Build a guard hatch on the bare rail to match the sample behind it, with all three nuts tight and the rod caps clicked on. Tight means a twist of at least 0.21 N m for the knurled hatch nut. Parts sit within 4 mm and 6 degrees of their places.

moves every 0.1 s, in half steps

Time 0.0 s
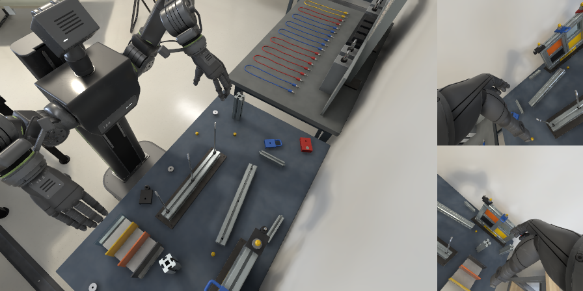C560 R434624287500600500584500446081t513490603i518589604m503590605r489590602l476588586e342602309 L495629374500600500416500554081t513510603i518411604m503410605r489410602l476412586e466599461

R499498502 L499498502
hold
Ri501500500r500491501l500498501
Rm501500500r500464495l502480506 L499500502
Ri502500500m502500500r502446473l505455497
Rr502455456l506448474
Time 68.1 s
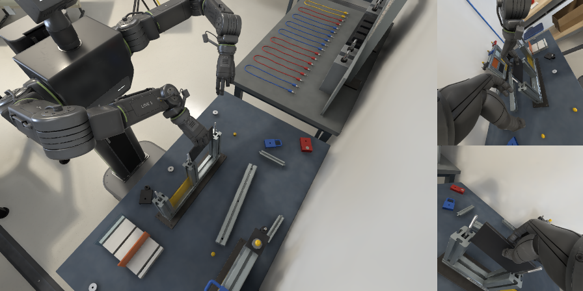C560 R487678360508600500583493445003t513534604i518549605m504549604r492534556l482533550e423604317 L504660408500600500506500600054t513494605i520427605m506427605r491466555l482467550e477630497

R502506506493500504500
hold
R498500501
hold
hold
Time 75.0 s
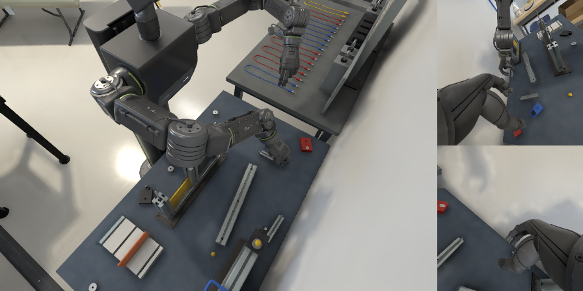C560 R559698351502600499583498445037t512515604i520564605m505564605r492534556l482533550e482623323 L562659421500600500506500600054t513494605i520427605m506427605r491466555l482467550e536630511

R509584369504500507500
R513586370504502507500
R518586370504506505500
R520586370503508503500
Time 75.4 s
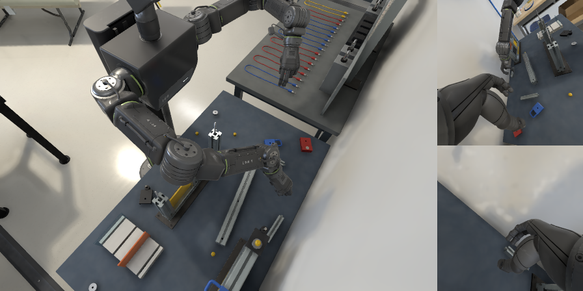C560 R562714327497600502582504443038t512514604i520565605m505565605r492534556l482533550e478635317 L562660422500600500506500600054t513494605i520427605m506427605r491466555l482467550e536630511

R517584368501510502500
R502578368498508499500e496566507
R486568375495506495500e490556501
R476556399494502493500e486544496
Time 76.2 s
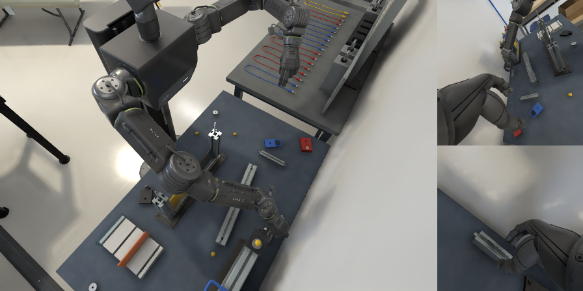C560 R560733297499600500580501440039t512514604i520565605m505565605r492534556l482533550e475651316 L562660422500600500506500600054t513494605i520427605m506427605r491466555l482467550e535630511

hold
R498498501
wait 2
R501512502
R501528502
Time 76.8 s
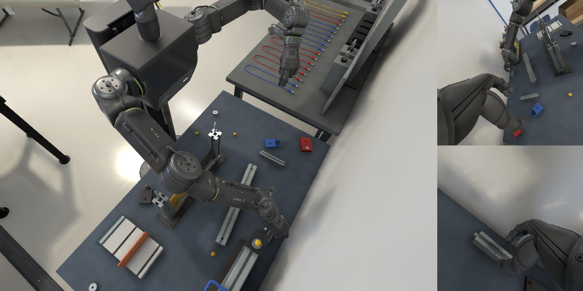C560 R560734297499600500580500440039t512514604i520565605m505565605r492534556l482533550e476652317 L562660422500600500506500600054t513494605i520427605m506427605r491466555l482467550e536630511

R501540504
R499542502
R497530503
R496514499499500498500
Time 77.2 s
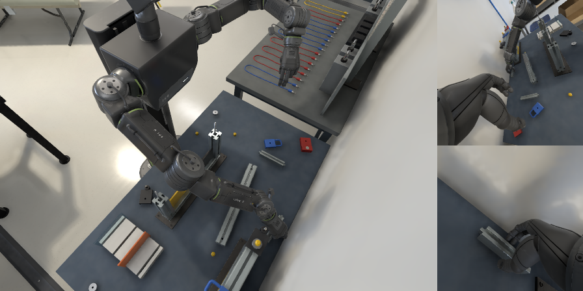C560 R561741298499600500580501440039t512514604i520565605m505565605r492534556l482533550e477658321 L562660422500600500506500600054t513494605i520427605m506427605r491466555l482467550e536630511

R496502499
hold
hold
Rt501507500i498497500m498497500
Rt500505501i500498501m498497501
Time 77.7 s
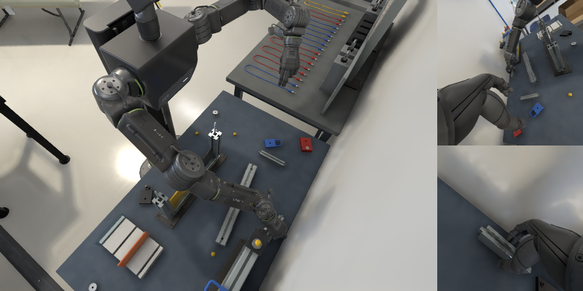C560 R561741298500600500580500440037t512515604i519564605m505564605r492534556l482533550e477659321 L562660422500600500506500600054t513494605i520427605m506427605r491466555l482467550e536630511

Ri500498501
Rt500505501i501498501m499497501
Rt501507500
Rt501508500i500498501m500497501
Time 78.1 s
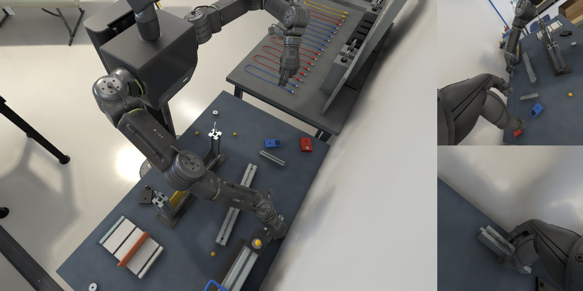C560 R561741298500600500580500440027t513521605i519562606m503560606r492534556l482533550e477659321 L562660422500600500506500600054t513494605i520427605m506427605r491466555l482467550e536630511

Rt501508499i500498500
Rt501509499i499498500m500497500
Rt501509498i499497500m500496499
Rt501510498
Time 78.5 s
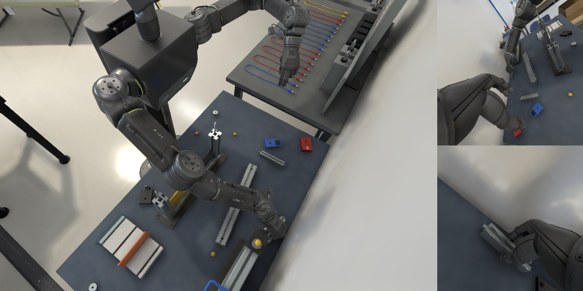C560 R561741298500600500580500440019t514528605i519560607m503559607r492534556l482533550e477659321 L562660422500600500506500600054t513494605i520427605m506427605r491466555l482467550e536630511

Rt500510497
Rt499510497
Rt499510497i501497500
R496496501t499510497
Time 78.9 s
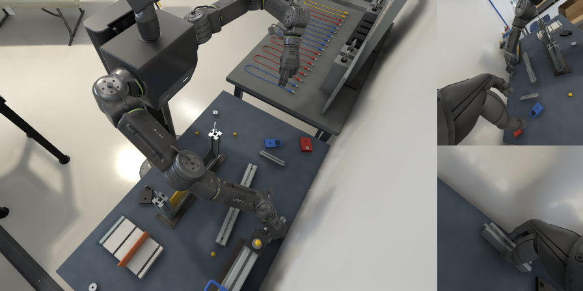C560 R561741298500600500580500440018t514530605i519561607m502560607r492534556l482533550e477659321 L562660422500600500506500600054t513494605i520427605m506427605r491466555l482467550e536630511

R499480502
R504458507500502500500
R519430522500508500500
R528410540500512500500e519442501
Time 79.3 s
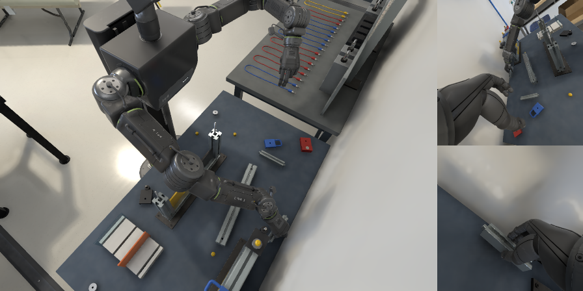C560 R562735299500600500579500438018t513530605i520561608m502560607r492534556l482533550e477654319 L562660421500600500506500600054t513494605i520427605m506427605r491466555l482467550e536630511

R516396558500512500500e514424492
R492390569500510500500e495412476
R456388573502504499500e469406455
R430390576502498499500e450406450
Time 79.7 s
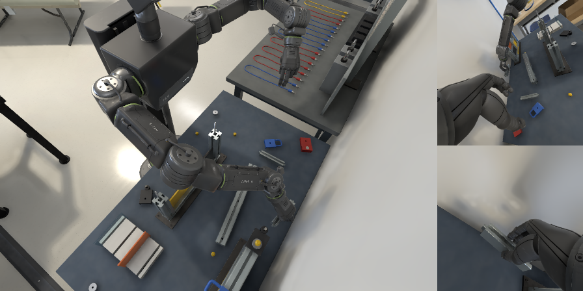C560 R563716310501600499575499434018t513530605i520561608m502560608r492534556l482533550e477639315 L562660422500600500506500600054t513494605i520427605m506427605r491466555l482467550e536630511

R413398576502492501500e443416452
R411408575501488502500e444424462
R422428563501488504500e453446472
R440448546e466462483
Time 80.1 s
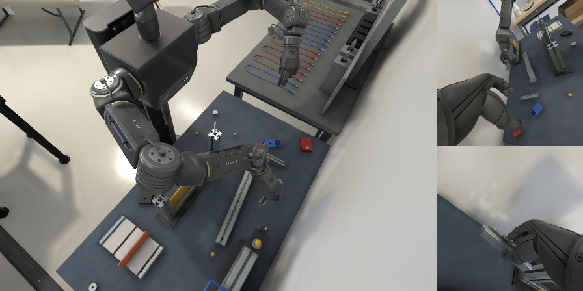C560 R550701322501600499578498437018t513530605i520561608m502560608r492534556l482533550e466625307 L562660421500600500506500600054t513494605i520427605m506427605r491466555l482467550e536630511

R466472526503494503500e481480491
R484488511e493490498
hold
R496498499500500500500
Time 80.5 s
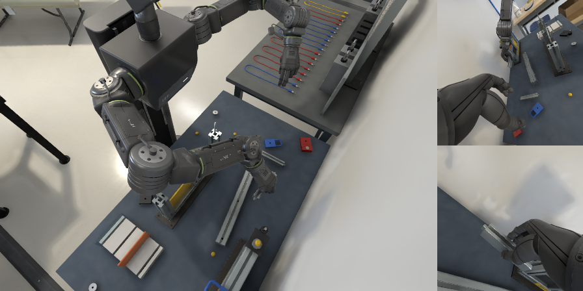C560 R544696327500600500580500440018t513530605i520561608m502560608r492534556l482533550e464622306 L562660421500600500506500600054t513494605i520427605m506427605r491466555l482467550e536630511

hold
hold
B500499499
R498498501 B499496491
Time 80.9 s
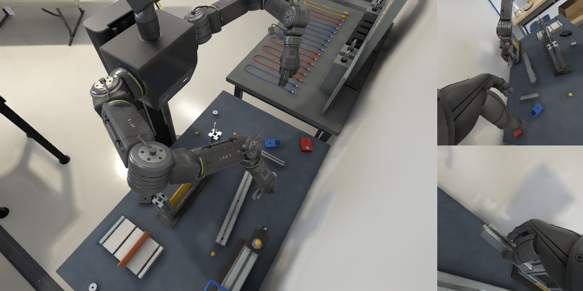C560 R544696327500600500580500440018t513530605i520561608m502560608r492534556l482533550e463622306 L562660421500600500506500600054t513494605i520427605m506427605r491466555l482467550e536630511

B496489476
B493480459
B491474446
B490470438
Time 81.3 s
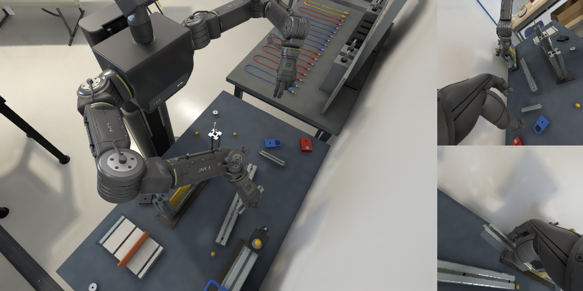C560 R526696310500600500573500431018t513530605i520561608m502560608r492534556l482533550e443622299 L555660403500600499518500598054t513494605i520427605m506427605r491466555l482467550e539630494

B489468434
B489469436
B490473442
B492478454
